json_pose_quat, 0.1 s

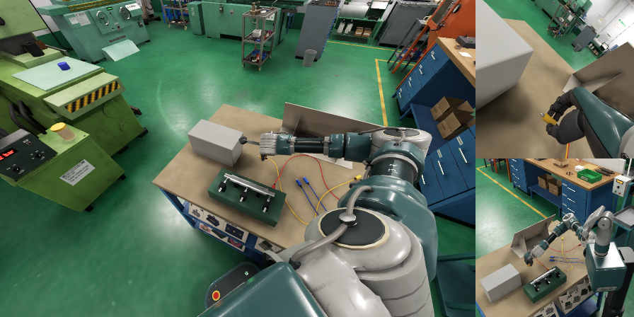R 475 -393 81, 0 0 -100, 70 -72 0, 10, tips 14 31 124, 24 56 125, 6 54 125, -10 43 56, -22 42 51. Base. Head -30 52. Camera 118 -43 686, 53 -30 -79, -50 -87 0
{"arm": {"position": [0.475, -0.393, 0.081], "rotation": [0.000, -0.927, -0.376, -0.002], "gripper": 0.010, "thumb": [0.014, 0.031, 0.124], "index": [0.024, 0.056, 0.125], "middle": [0.006, 0.054, 0.125], "ring": [-0.010, 0.043, 0.056], "little": [-0.022, 0.042, 0.051]}, "base": [0.000, 0.000, 0.000], "head": [-0.522, 0.909]}

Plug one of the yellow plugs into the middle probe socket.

{"arm": {"position": [0.472, -0.390, 0.082], "rotation": [0.002, -0.892, -0.451, -0.001], "gripper": 0.000, "thumb": [0.016, 0.046, 0.119], "index": [0.022, 0.048, 0.122], "middle": [0.006, 0.047, 0.122], "little": [-0.021, 0.041, 0.051]}, "head": [-0.520, 0.908]}
